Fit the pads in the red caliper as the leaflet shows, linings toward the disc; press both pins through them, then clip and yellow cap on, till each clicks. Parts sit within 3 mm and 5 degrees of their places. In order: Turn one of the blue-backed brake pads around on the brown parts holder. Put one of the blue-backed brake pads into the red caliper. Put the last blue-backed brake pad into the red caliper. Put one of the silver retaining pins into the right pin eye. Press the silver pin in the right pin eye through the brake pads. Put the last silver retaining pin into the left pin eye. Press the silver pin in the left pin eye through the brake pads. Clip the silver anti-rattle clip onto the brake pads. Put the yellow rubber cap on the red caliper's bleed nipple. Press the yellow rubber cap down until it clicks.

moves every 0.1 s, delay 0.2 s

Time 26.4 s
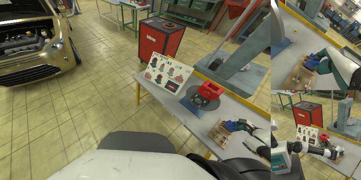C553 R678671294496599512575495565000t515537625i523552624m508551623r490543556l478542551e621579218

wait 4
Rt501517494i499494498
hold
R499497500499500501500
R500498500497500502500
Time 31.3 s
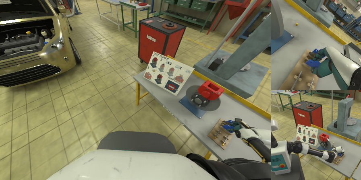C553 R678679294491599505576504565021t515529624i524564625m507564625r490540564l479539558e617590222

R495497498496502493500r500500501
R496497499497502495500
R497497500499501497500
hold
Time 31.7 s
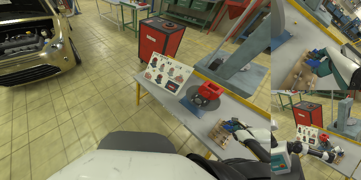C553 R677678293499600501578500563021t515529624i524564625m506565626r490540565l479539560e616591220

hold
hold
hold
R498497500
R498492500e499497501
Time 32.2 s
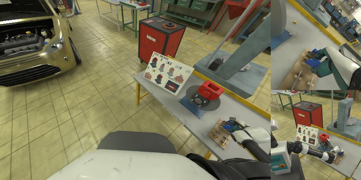C553 R677678293500600501578499562021t515529624i524564625m506565626r490540566l479539560e616591220

R498485500e499490501
R498479500e498484502
R498480499e498485502
R498487499e498492502
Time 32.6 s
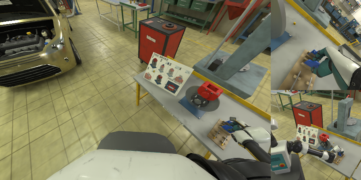C553 R677678294500600500578499562021t515529624i524564625m506565626r490540566l479539560e616591220

R498495500
hold
hold
R499497500
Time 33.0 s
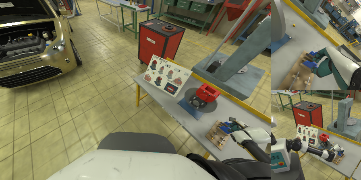C553 R677679294500600501578500562021t515529624i524564625m506565626r490540566l479539560e615592220

hold
Rt500505500i500495500m500494500
hold
Rt500505500i500494500m500494500
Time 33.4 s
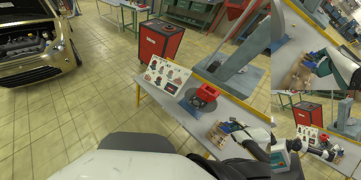C553 R677678294500600501578499562015t515531624i524562626m506562626r490540566l479539560e616591220

Rt500504500i500494500m500494500
Rt500504500i500494500m500494500
Rt499504500i500494500m500494500
Rt499505500i500495499m500495499
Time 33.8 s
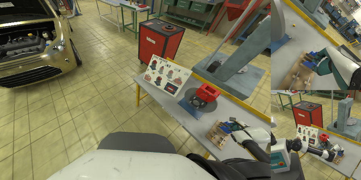C553 R677678294500600501578499562005t516536624i524556626m506555626r490540566l479539560e616591220

Rt500504498i499497498m500497498
Rt501512495i498495497m499495496r500501498l500500498
Rt502518492i497492496m499492495r500500497
Rt502519493i498491497r500500497l501500497
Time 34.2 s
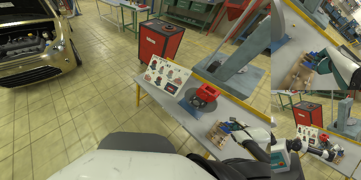C553 R677678294500600501578500562001t515537624i524553625m506553625r490540565l479539559e616591220

Rt502517494r500500497
R498495500r500500497l501501497
R499488500r500500497
R499480500t502517493r500500497l500500498
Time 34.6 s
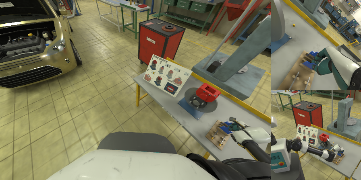C553 R677678294500600501578499562000t515538624i524553626m506553625r490540561l479540556e616591220

R499475501r500501497l500500498
R499476500
R498483500l500501498
R498492500
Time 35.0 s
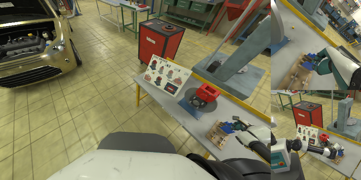C553 R678671294501600501578499562000t515538624i524553626m506553625r490541558l479540553e621580219

Rr499501499
R498497500499500500500
Rr500501499l500501499
hold
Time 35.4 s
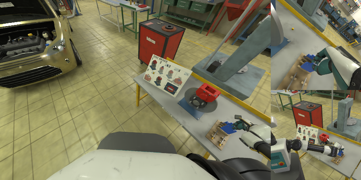C553 R677669294500600500578500562000t515539624i524553626m506553625r490542557l479541552e622577220

hold
R496493502500501501500
R493490506500502502500i497491496r499501500
R489485514501505502500
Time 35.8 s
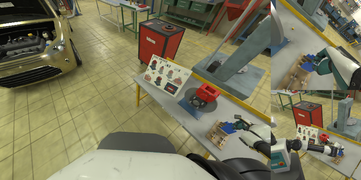C553 R677669295499600500579500562000t515539624i524553626m506553625r490542556l478542551e622577220

R485480522501509503500
R484470531500512502500
R485461536499513500500
R489453536499512497500
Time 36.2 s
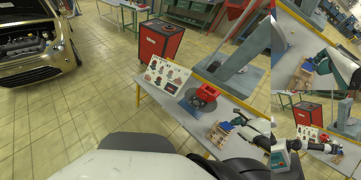C553 R672660305497600501586502550000t515539624i523553625m506553625r490543556l478542551e624572224

R492447533499512495500
R495443529499510494500
R497440525499509493500
R497439520499508492500
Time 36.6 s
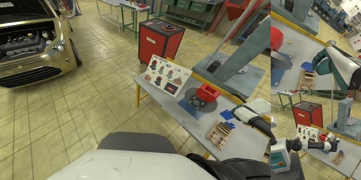C553 R670642317502600500593498538000t515539624i523553625m506553625r490543556l478542551e625571230

R495439518499507493500
R490440516499505494500
R483443517499503495500
R472450521500497497500
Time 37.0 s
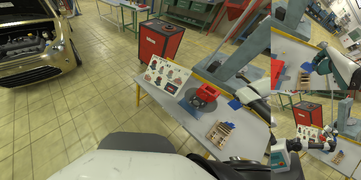C553 R668618325512599499595489528000t515539624i523553625m506553625r490543556l478542551e623578238

R461461526500492500500
R454476529501486502500
R450488531502483503500
R452498528502482503500
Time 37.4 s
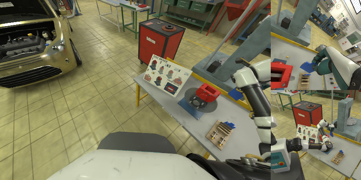C553 R654602335513599501592488537000t515539624i523554625m506553625r490543556l478542551e616591252

R457504524502483504500
R467507517502487503500
R476508512502490502500
R486506506
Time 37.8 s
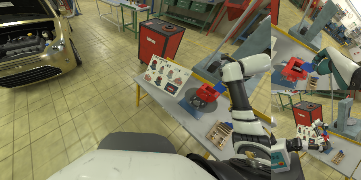C553 R637604345508600505582491557000t515539624i523554625m506554625r490543556l478542551e607600259

R493503502501498501500
hold
hold
R499498499
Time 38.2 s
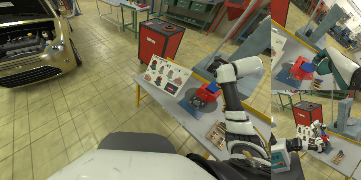C553 R634606347506600507579491561000t515539624i523554625m506554625r490543556l478542551e605602259

hold
hold
hold
hold
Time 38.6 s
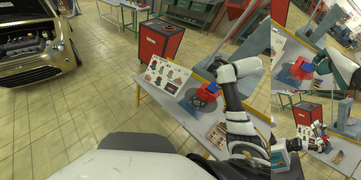C553 R634607347506600507579491561000t515539624i523554625m506554625r490543556l478542551e606602259

hold
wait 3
R499500499501499498500
R499503499502498497500
R499506499502499497500
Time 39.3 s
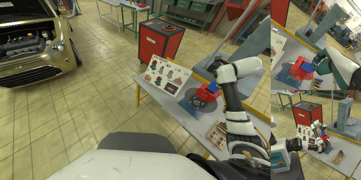C553 R634607347507600507579490561000t515539624i523554625m506554625r490543556l478542551e606602258

R499508499501499498500
R498511498
R497512498
R497512498
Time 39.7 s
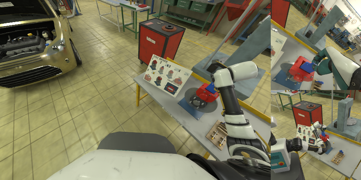C553 R634611346509599509577487562000t515539624i523554625m506554625r490543556l478542551e606604255

R497513499
R498514500t502515494m499491495
R498516500
R499517500
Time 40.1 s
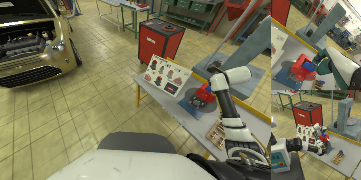C553 R634617346509599509577487562000t515539624i523554625m506553625r490543556l478542551e604607253

R499517499
R499515499
R499512500
R499507500
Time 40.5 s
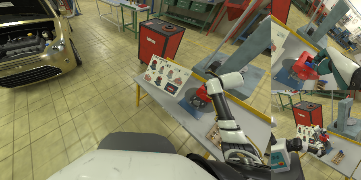C553 R634625346509599509577487562000t515538624i523553625m505553625r490543556l478542551e601610251

R498503500
hold
hold
R499499499
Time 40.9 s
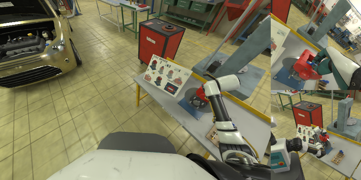C553 R634628346509599509577487562000t515538624i523553625m505553625r490543556l478542551e600611251

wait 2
Rt501508497i500495498m500496498
Rt500501500i500499500m500499500
R499499500t500498500i500502500m500502500
Rt500496500i499504500m500504500
Rt500490500i500513500m500512500r500499502l500499501
Rt500490500i500512500r500499504l501497503
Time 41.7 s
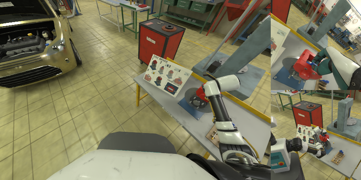C553 R634628346509599509577487562004t515536624i523555626m505555625r490543556l478542551e600611251

Rt500495501i501507500m501507500l501498505
Rr500499506l500499503
R499494499l500500502
R499486499t500499500r500499504l500500502
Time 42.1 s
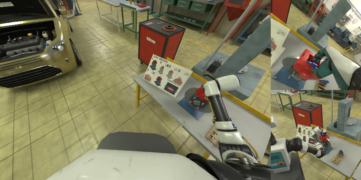C553 R634628346509599509577487562023t515528624i524566626m506566625r490541561l478539555e600611251

R501476499r500500502
R505468499499500500500r500500502l501500502
R519471496497499501500
R538481491494499503500l501500502
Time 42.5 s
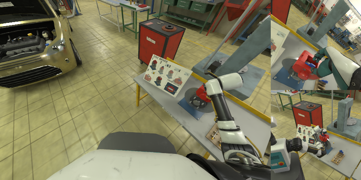C553 R635622346509599509577487562024t515527624i524566626m506566625r490541565l478539557e604607252

R553495485492499506500
R558509480493499509500l500500501
R556522476496500510500
R551530474500501509500
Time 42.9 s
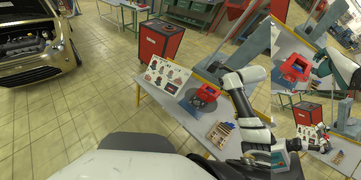C553 R651617341503600500577497564024t515527624i524566626m506566625r490541566l479539559e617591248

R545537472502501508500
R540542470504501507500
R535546467505502505500
R530548464506502503500
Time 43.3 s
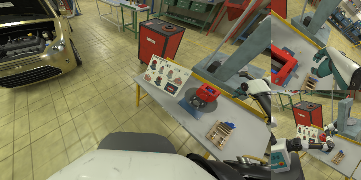C553 R673633330488599500577509564024t515527624i524566626m506566625r490541566l479539559e622581241

R526549461506501501500
R521548460506501500500
R516544461505501498500
R511538464504501497500
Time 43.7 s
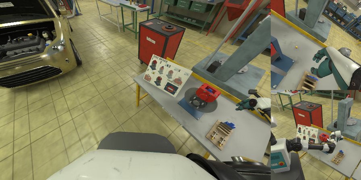C553 R684651317485599508577507563024t515527624i524566626m506566625r490541566l479539559e622583235

R506531471503501497500
R503522481
R500514489501500498500
R498504497
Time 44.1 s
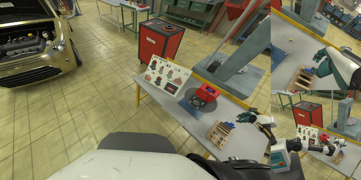C553 R689666304488598513578501562024t515527624i524566626m506566625r490541566l479539559e619588232

R497500499
hold
hold
hold
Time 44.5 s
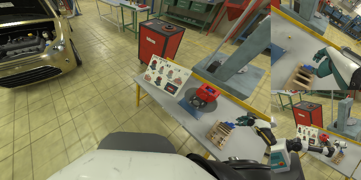C553 R689669302489598514578500563024t515527624i524566626m506566625r490541566l479539559e618589232

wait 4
R497496500
hold
R497497500
hold
hold
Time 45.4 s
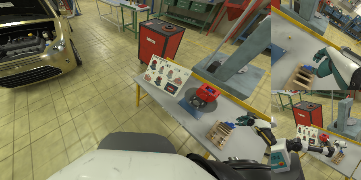C553 R689669303489598514578500563024t515527624i524566626m506566625r490541566l479539559e619589232

hold
R497504499499501500500
R496511499498501499500
R496515499
R497514499
R498512500
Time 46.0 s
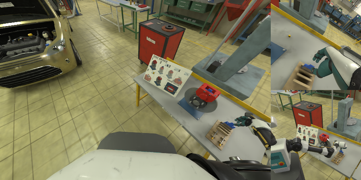C553 R689673302490599512579500562024t515527624i524566626m506566625r490541566l479539559e616593234

R497510500
R497506500
hold
hold
